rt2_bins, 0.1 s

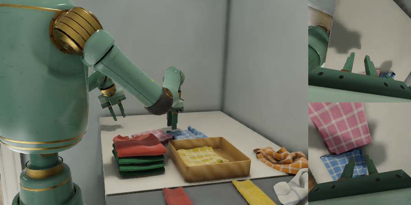R 509 -100 844, 1 4 -100, 24 97 4, 34. L 360 92 862, 35 -2 -94, 89 -30 34, 30. Base. Camera -233 -977 1222, 58 78 -24, 81 -59 1

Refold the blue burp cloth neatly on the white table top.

0 128 128 128 127 128 128 177 128 128 128 128 128 128 185 128 128 128
